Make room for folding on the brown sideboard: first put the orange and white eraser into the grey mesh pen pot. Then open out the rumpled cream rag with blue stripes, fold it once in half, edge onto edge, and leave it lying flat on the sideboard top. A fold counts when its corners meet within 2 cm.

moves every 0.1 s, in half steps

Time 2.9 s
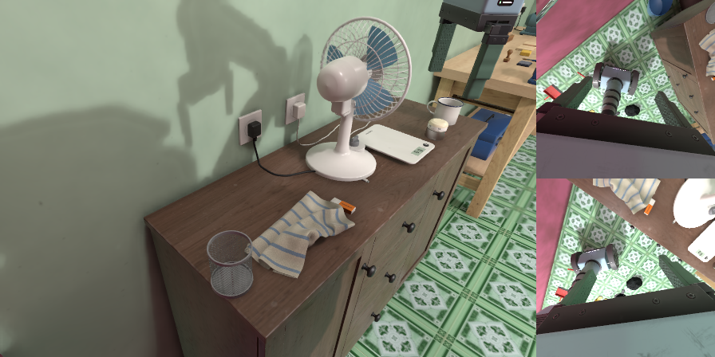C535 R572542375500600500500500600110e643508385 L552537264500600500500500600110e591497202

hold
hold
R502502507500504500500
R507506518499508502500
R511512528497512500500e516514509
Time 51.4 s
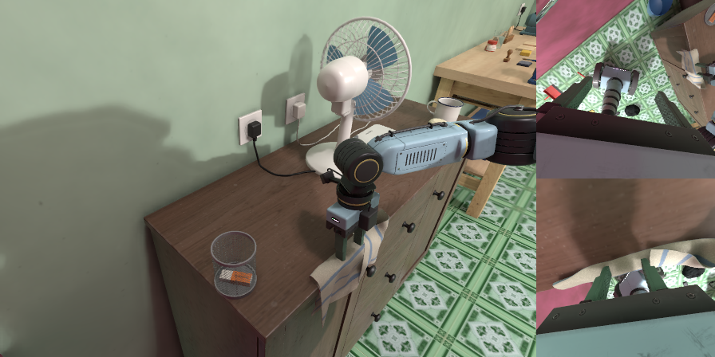C535 R547634373509599495574497567060e616570385 L552537264500600500500500600110e591497202

R516504515497500500528
R516504515
R516504515500500500524
R518502516500500500500
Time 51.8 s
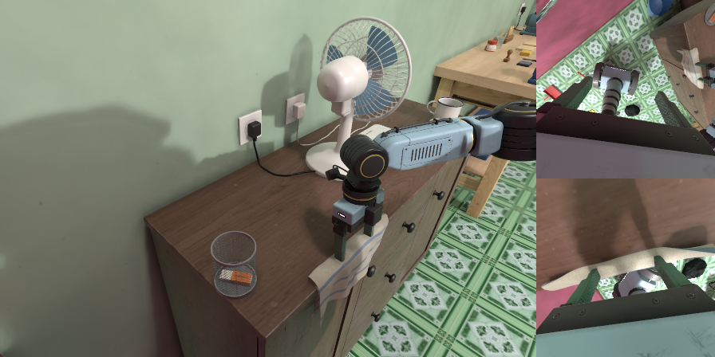C535 R550634375508599493574499567095e619569388 L552537264500600500500500600110e591497202

R516504512
R511502508
R505502504
hold
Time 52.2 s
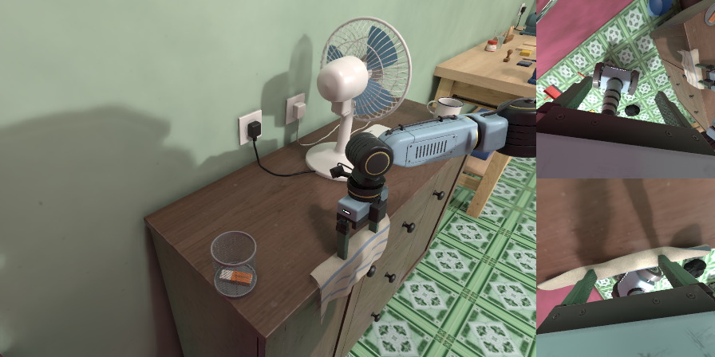C535 R553634378507599493574499567108e622568389 L552537264500600500500500600110e591497202

hold
hold
hold
hold
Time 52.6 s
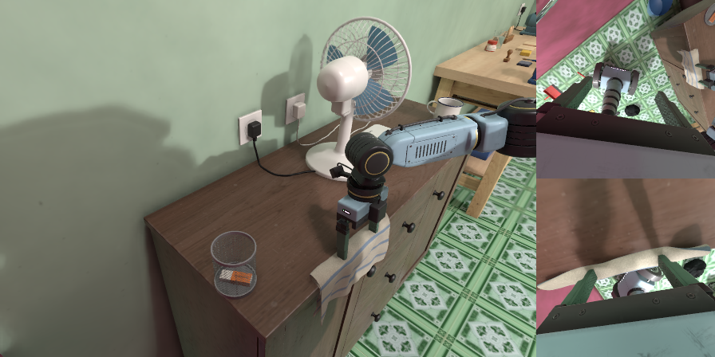C535 R553634378508599493574499567108e622568389 L552537264500600500500500600110e591497202

hold
hold
hold
hold
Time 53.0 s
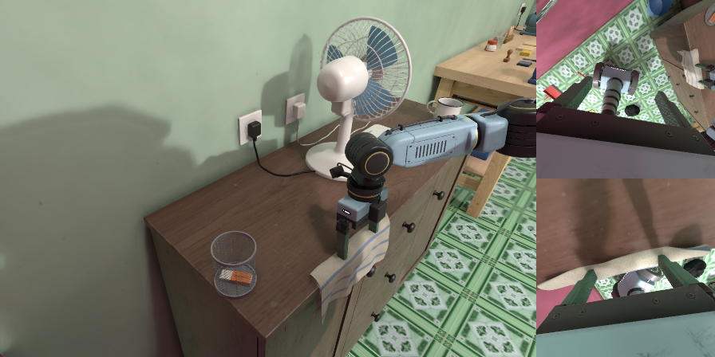C535 R553634378508599493574499567108e622568389 L552537264500600500500500600110e591497202

hold
hold
hold
hold
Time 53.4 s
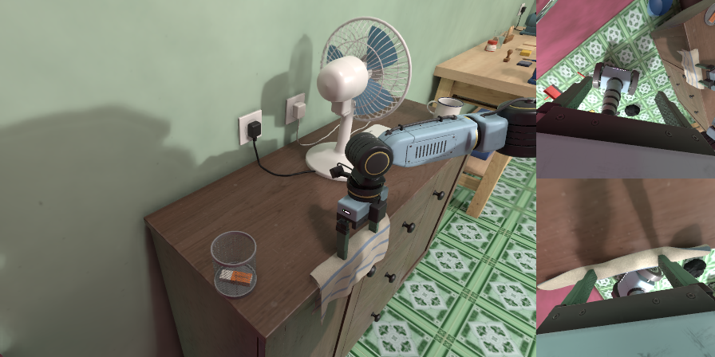C535 R553634378508599493574499567108e622568389 L552537264500600500500500600110e591497202

hold
hold
hold
hold
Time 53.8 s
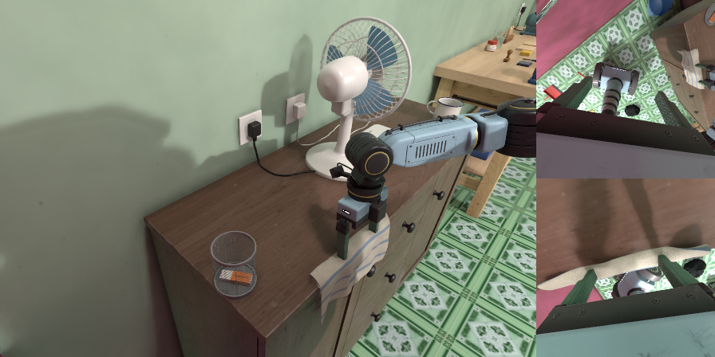C535 R553634378508599493574499567108e622568389 L552537264500600500500500600110e591497202

hold
R502504501500500500500
R496504505500500503500
R476504525508500509500
R452504547515500516500
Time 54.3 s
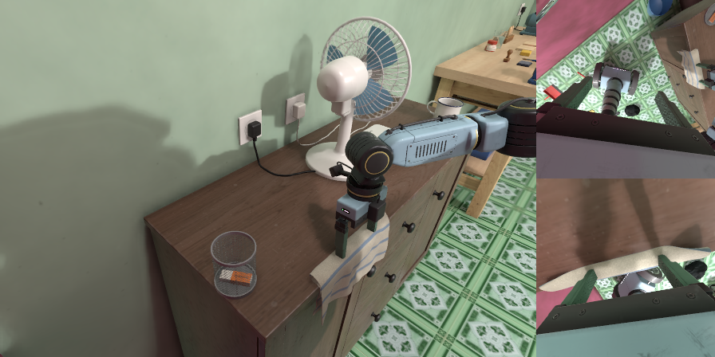C535 R551634380505600495574500567108e621568389 L552537264500600500500500600110e591497202

R437504557518498519500
R429504561518498519500e465504483
R427502563515498516500e458504479
R429502564512498514500e455506473
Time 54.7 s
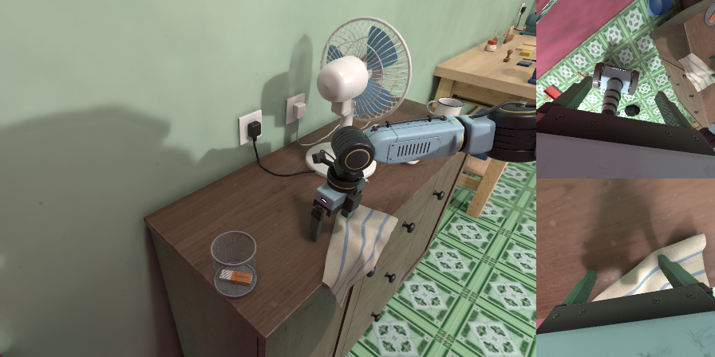C535 R539634391494600507573500568108e614569385 L552537264500600500500500600110e591497202

R430502563510498513500
R430504563510496513500
R434504558510496513500
R444504548510498510500
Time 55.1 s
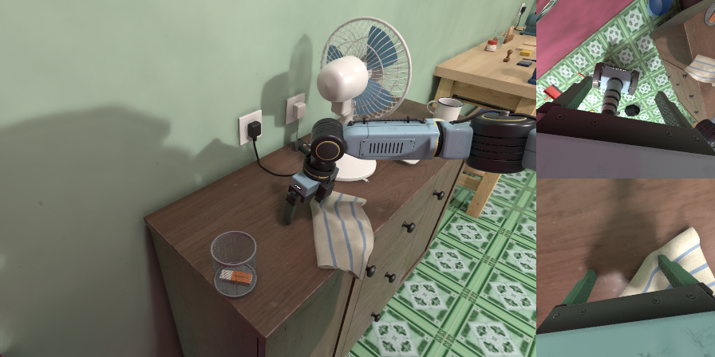C535 R523634405486598515572500569108e602570376 L552537264500600500500500600110e591497202

R465504529
R488504509
R508504493
R519504482
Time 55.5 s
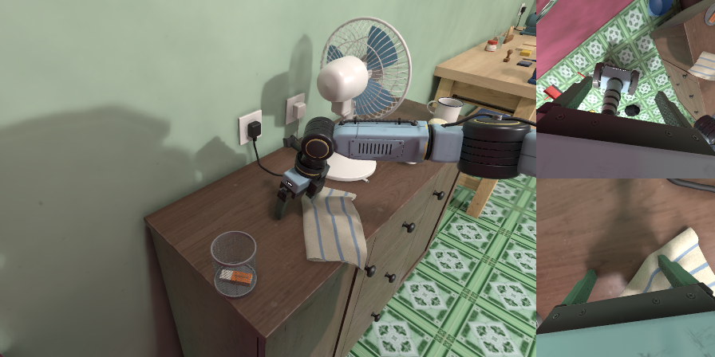C535 R519634408484597517572499569108e598570373 L552537264500600500500500600110e591497202

R522504477
R521504478
R512504487
R505504494
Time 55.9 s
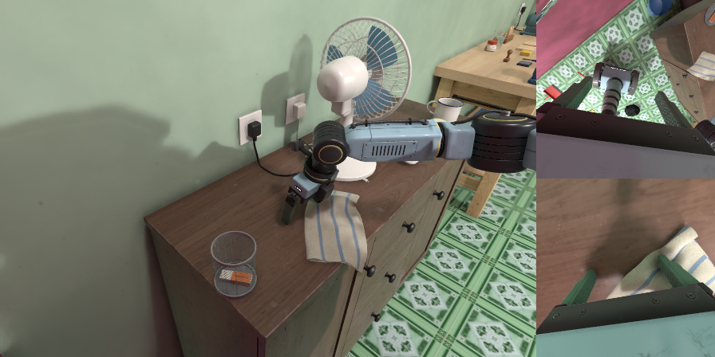C535 R524634404483597518572499570107e605571379 L552537264500600500500500600110e591497202

hold
hold
R500474500
R502444497
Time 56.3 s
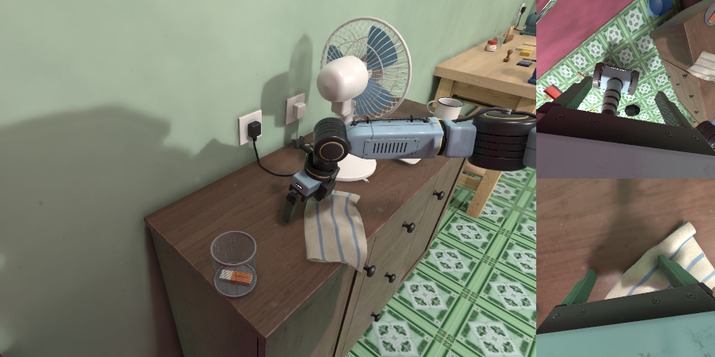C535 R524630404483597518572500570108e605570379 L552537264500600500500500600110e591497202

R514424485496500499500
R529422469494500495500
R542430454492500494500
R552442441490498493500e543472530
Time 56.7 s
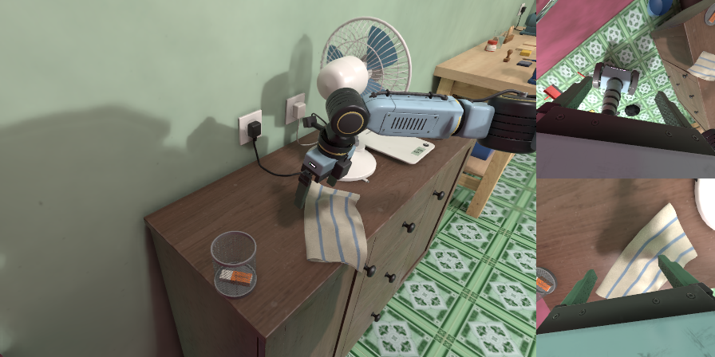C535 R531614396486598513572501570108e612564385 L552537264500600500500500600110e591497202

R558448436490498490500
R557448435490500490500
R557448435490500490500
R557448435490498490500
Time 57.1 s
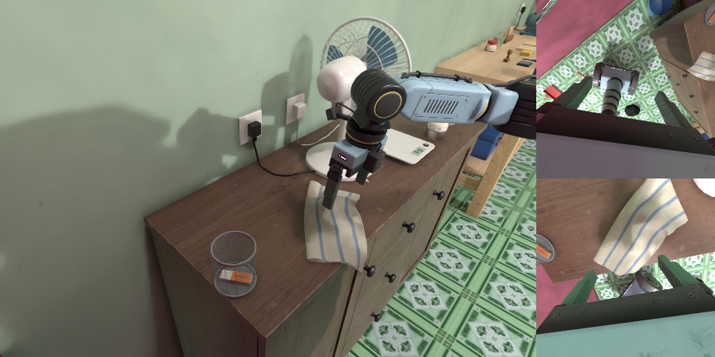C535 R543603382493600507571500570108e619560390 L552537264500600500500500600110e591497202

R551454443490498490500
R539464455492500491500
R522480474
hold
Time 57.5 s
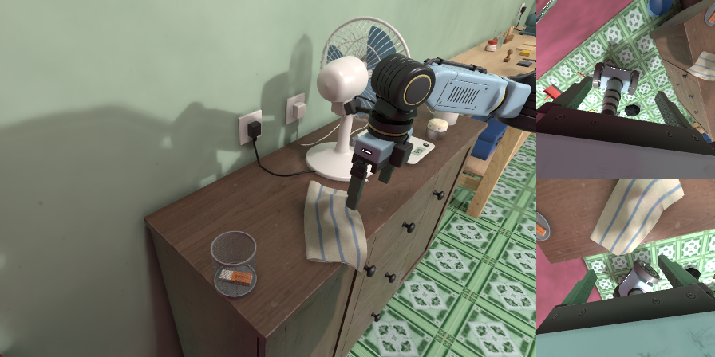C535 R550596374497600503571500571108e622557391 L552537264500600500500500600110e591497202

hold
hold
R480524510502482504500
R462548521505462506500
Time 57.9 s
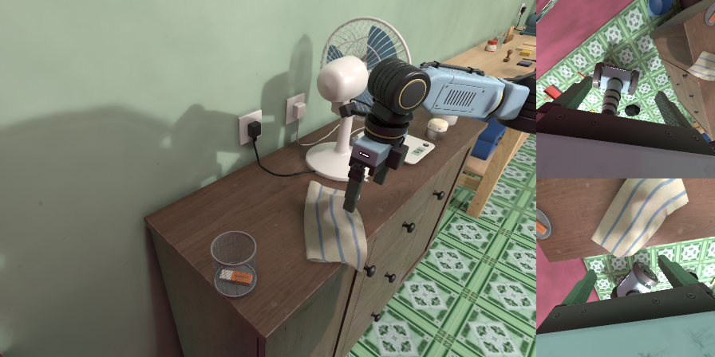C535 R547600376495600503564501577108e622558391 L552537264500600500500500600110e591497202

R451566528507450510500
R446572532508444513500
R443572535506442515500
R445574533505444514500
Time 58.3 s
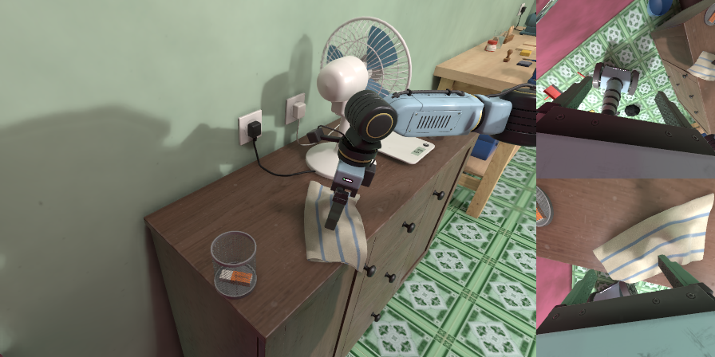C535 R536615383485599503527501596108e619563389 L552537264500600500500500600110e591497202

R455576529504456511500
R467576520503468510500e486520489
R483564510501482506500
R495546504500494503500
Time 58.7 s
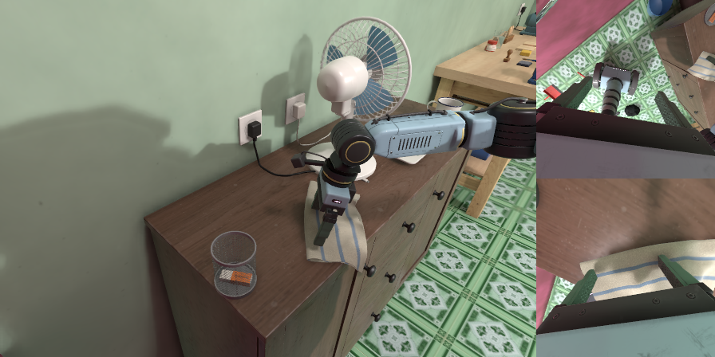C535 R530630387480598501507501600108e615568386 L552537264500600500500500600110e591497202

R498534499
R500522500
R500510500
R500504500500500500496
